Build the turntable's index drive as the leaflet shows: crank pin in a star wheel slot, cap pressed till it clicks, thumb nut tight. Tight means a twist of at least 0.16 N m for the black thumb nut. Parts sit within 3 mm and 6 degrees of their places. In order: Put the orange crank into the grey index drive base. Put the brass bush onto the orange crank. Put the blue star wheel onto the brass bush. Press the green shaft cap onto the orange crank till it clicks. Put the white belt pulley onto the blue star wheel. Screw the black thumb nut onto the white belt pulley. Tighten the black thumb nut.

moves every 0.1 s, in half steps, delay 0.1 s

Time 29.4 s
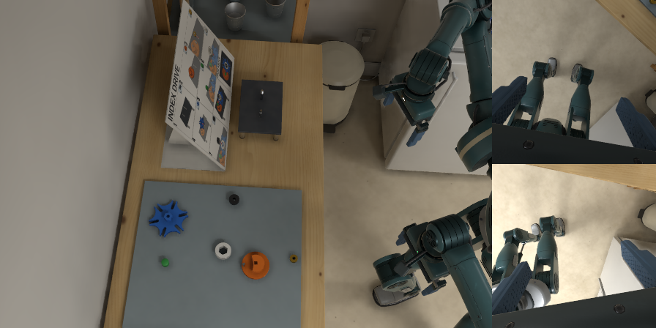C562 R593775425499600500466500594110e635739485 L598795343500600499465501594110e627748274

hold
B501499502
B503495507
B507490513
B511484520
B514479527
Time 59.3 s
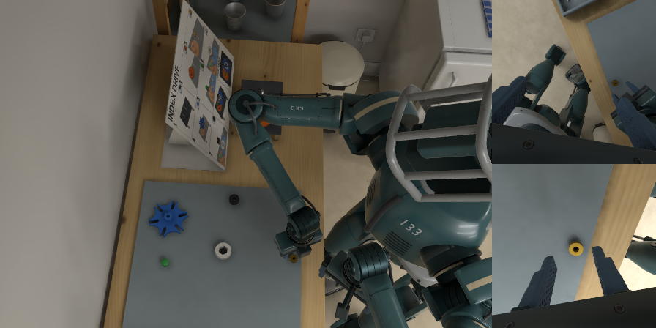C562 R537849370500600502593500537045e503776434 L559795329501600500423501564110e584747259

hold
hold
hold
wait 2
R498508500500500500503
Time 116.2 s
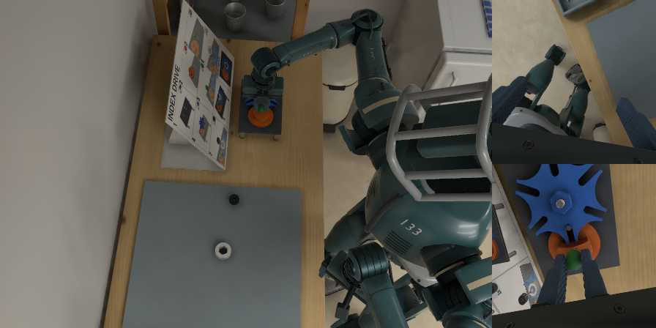C562 R516839477500600501600500494018e584784506 L559795329501600500423501564110e584747259

R500508500
R500510500
R500508500
hold
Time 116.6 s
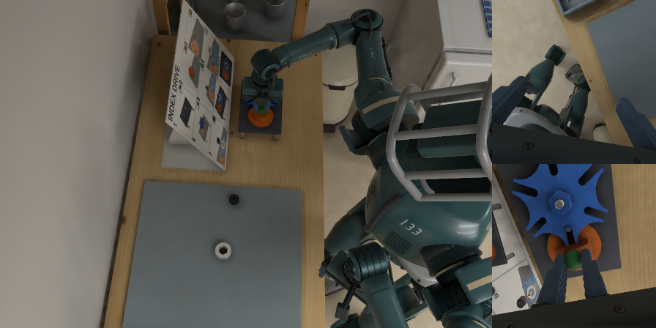C562 R516840476500600501600500494018e584784506 L559795329501600500423501564110e584747259

R500502500
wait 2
R500502500
R500506500
R500508500
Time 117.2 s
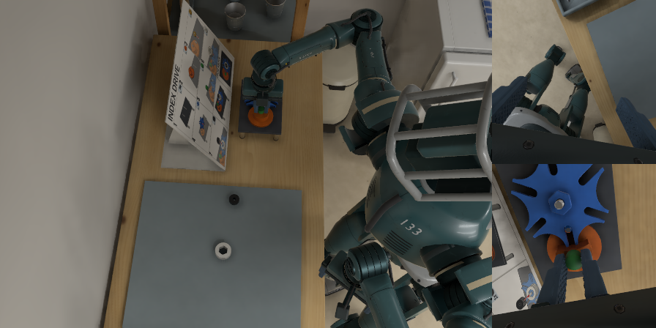C562 R516841476500600501600500494018e584784506 L559795329501600500423501564110e584747259

R500506500
R500508500
R500512500
R500514500
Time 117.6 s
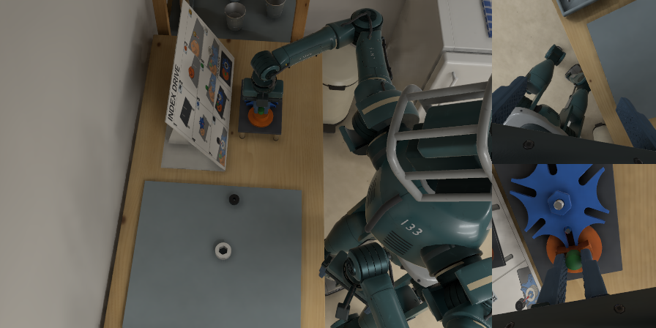C562 R516842476500600502600500494018e584784506 L559795329501600500423501564110e584747259

R500514500e502508498
hold
hold
hold
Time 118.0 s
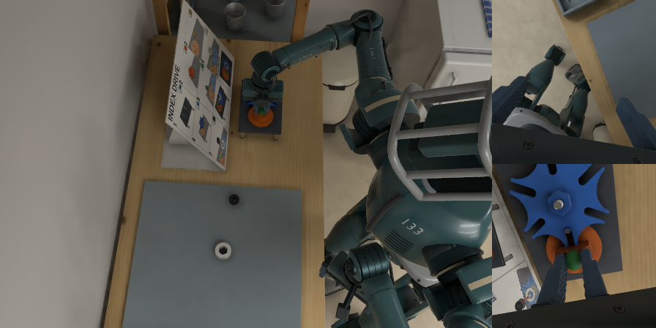C562 R516842476500600502600500494018e584784506 L559795329501600500423501564110e584746259

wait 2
R500510500
R500508500
R500506500
R500504500
hold
R500500500
hold
R500498500
hold
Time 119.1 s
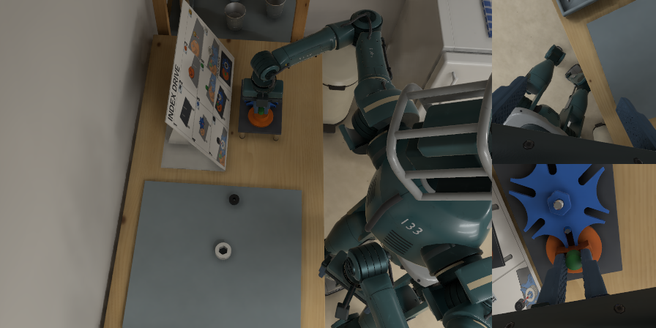C562 R516842476500600501600500494018e584784506 L559795329501600500423501564110e584746259

hold
hold
R502496500
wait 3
R500498500
R502500500
R502502500
hold
hold
R502502500500500500515
hold
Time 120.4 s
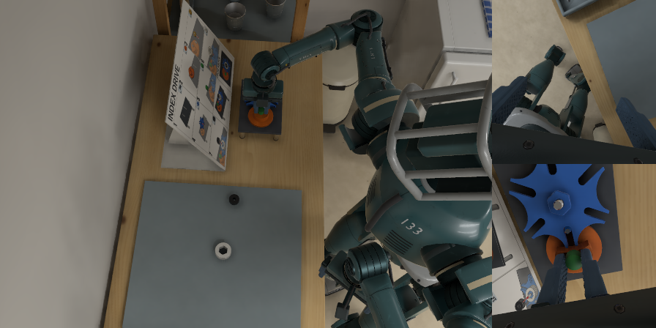C562 R516842476500600501600500494018e585784506 L559795329501600500423501564110e584746259

hold
hold
hold
hold
R498480500500500500507
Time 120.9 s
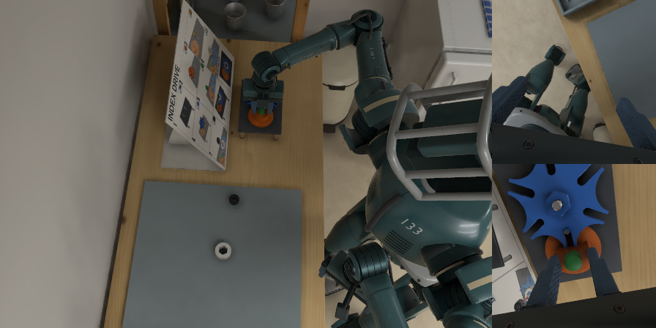C562 R516842476500600501600500494033e585784506 L559795329501600500423501564110e584746259

R496464496500498500514
R493462471500494500500
R491472445500488500509e462496502
R487482424500482500500
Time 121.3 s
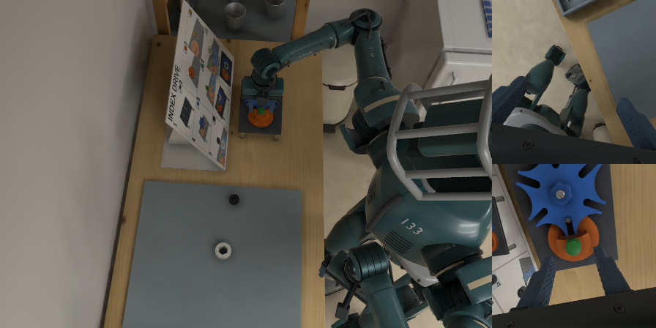C562 R515836473500600501600500496052e583784506 L559795329501600500423501564110e584746259

R486490416500480500504
R486494412500480500500
R486498410500480500500
R486500410498478500500
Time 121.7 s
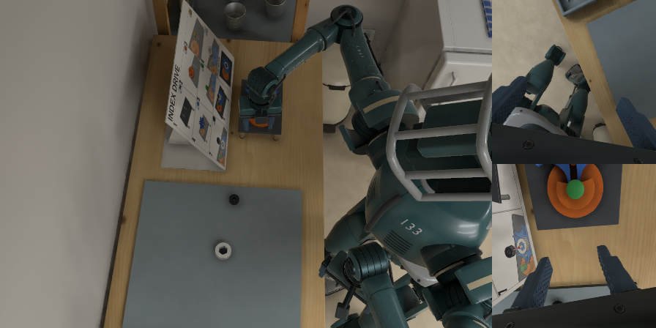C562 R513834455500600502599500510056e570780506 L559795329501600500423501564110e584747259

R486504410498476500504
R486508410500476500500
R484512410500474500500
R484510412498474500500e408470453
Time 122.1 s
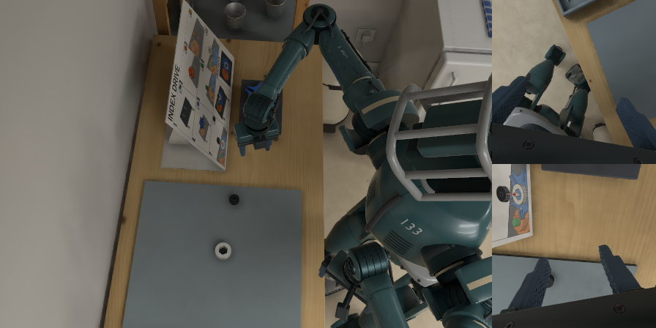C562 R510835437500600502596500527060e551775501 L559795329501600500423501564110e584747259

R484508412498476500504 Le496504500
R484506412498476500500e414472438
R484510414500474500500
R478510416500474502500
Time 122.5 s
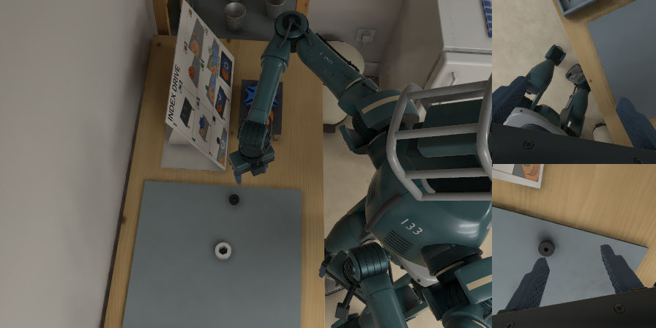C562 R507837418500600502590499544064e532770489 L559795329501600500423501564110e584747259

R476518417498474500500
R472520415498472500500
R472520415498472500500
R472518415500474500500
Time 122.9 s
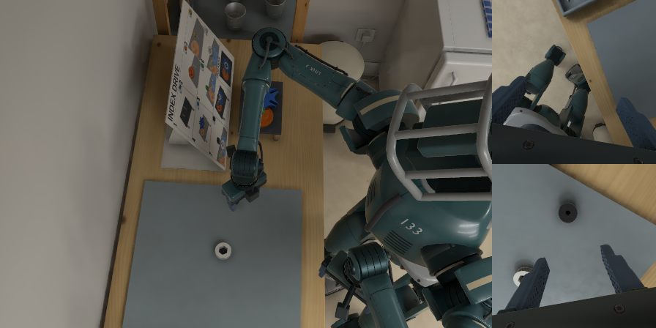C562 R502841400500600501579499561064e517767473 L559795329501600500423501564110e584747259

R470518417500474502500e456500415
R465522420500476502500
R463526428498480500500
R464526438498484500500
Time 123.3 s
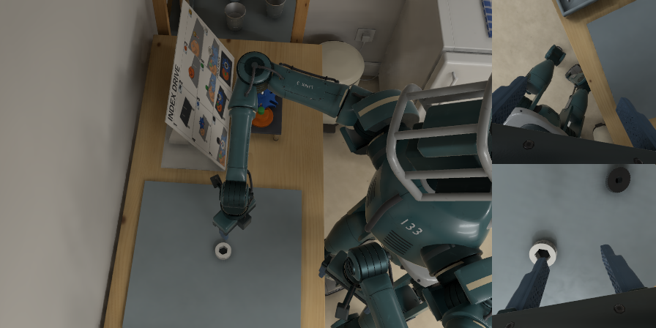C562 R496845383499600502567499574064e508768455 L559795329501600500423501564110e584747259

R469522451500486502500
R477516464500490502500
R484510476
R491506491498498500500
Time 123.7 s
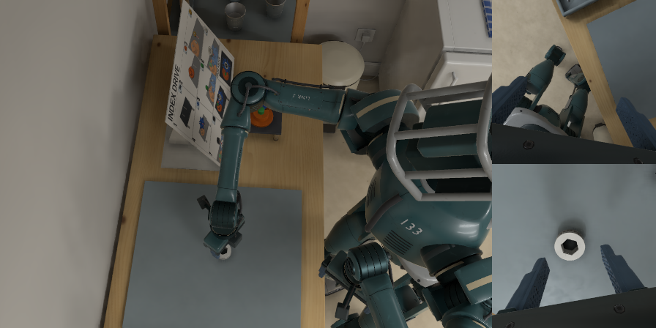C562 R490849373499600501560499580064e505771444 L559795329501600500423501564110e584747259

R496502498
hold
hold
R500506502500500500503
R500512504500500500496
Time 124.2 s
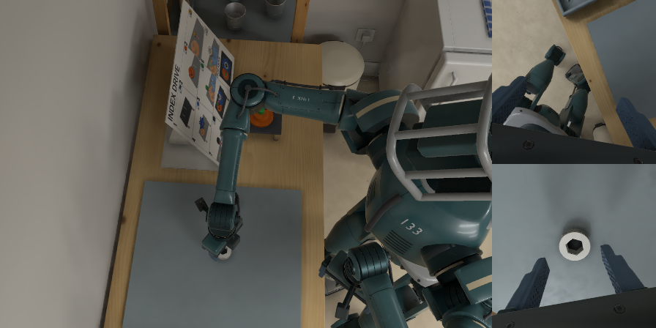C562 R489850373499600501560500580064e504772442 L559795329501600500423501564110e584747259

R500522504
R500526502500500500494
R502530500
R502530500
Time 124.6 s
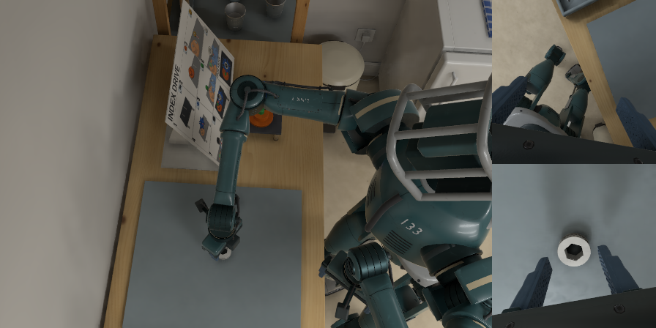C562 R489853373499600501560500580058e504774442 L559795329501600500423501564110e584747259

R500526500
R500522500
R500516500
R500510500500500500503
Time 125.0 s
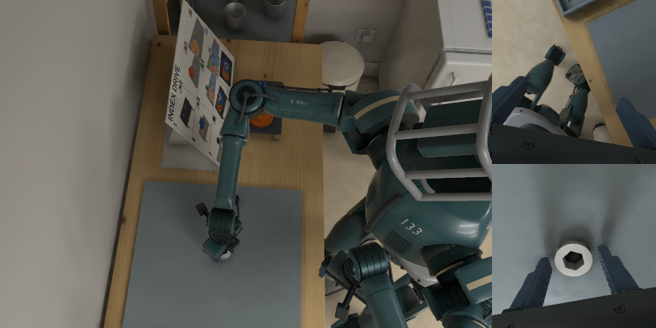C562 R489859373499600501560500580058e504777441 L559795329501600500423501564110e584747259

hold
R500502500500500500495
hold
hold
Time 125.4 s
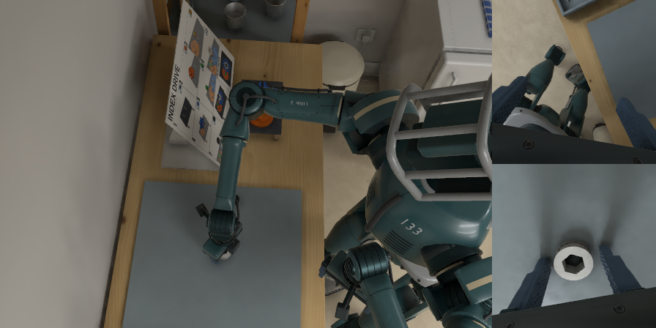C562 R489860373499600501560500580059e504777441 L559795329501600500423501564110e584747259

hold
hold
R500500500500500500460
R500500500500500500460
R500500500500500500460
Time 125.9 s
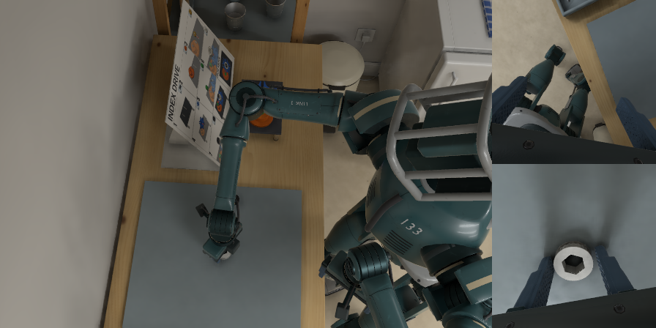C562 R489860373499600501560500580047e504778441 L559795329501600500423501564110e584747259

R500500500500500500490
R500500500500500500490
R500500500500500500490
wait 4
R502482502500502502500
R505462507500504502500e501472512
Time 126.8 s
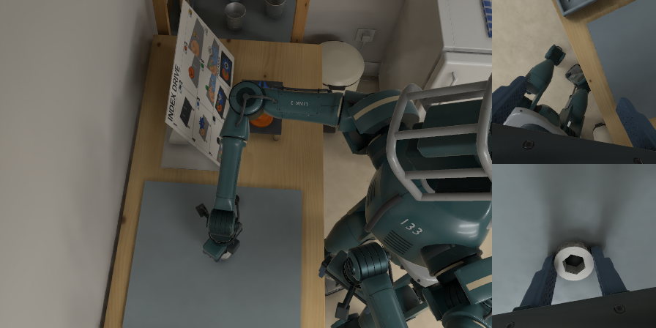C562 R489860373499600501560500580043e504778441 L559795329501600500423501564110e584747259

R512444519500508500500
R521438534500514498500
R527440551500520498500
R532448561500522500500
